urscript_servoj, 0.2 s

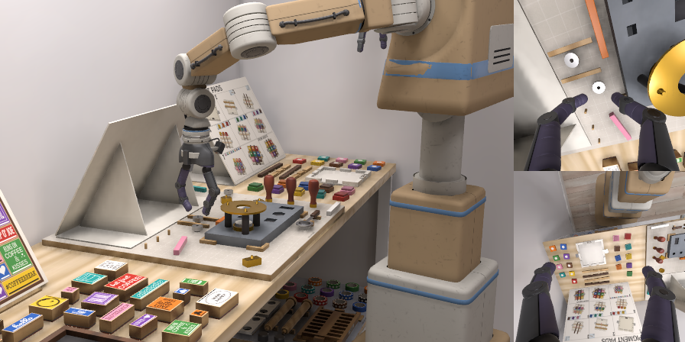R joints 132 30 -93 124 -84 40 96, 287 -194 401, 0 0 -100, 0 100 0, 126, tips 0 -74 146, 0 74 147. L joints 80 50 -107 74 -64 0 111, 401 441 73, 0 0 -100, -100 6 0, 35, tips 0 26 146, 0 -25 147. Torso joints 601. Base. Camera -598 1701 540, 54 -81 -23, -83 -56 1
servoj([2.2974, 0.5186, -1.6161, 2.1688, -1.4649, 0.6915, 1.6754]) # right
rq_move(0) # right
set_thumb([0.000, -0.074, 0.146]) # right
set_index([0.000, 0.074, 0.147]) # right
servoj([1.3918, 0.8742, -1.8694, 1.2855, -1.1171, 0.0022, 1.9386]) # left
rq_move(185) # left
set_thumb([0.000, 0.026, 0.146]) # left
set_index([0.000, -0.025, 0.147]) # left
set_torso([0.601])
set_base([0.000, 0.000, 0.0000])

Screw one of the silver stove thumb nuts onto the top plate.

servoj([1.3707, 0.8694, -1.8688, 1.2665, -1.0933, 0.0060, 1.9270]) # left
set_index([0.000, -0.026, 0.147]) # left
set_base([0.000, 0.000, -0.0001])
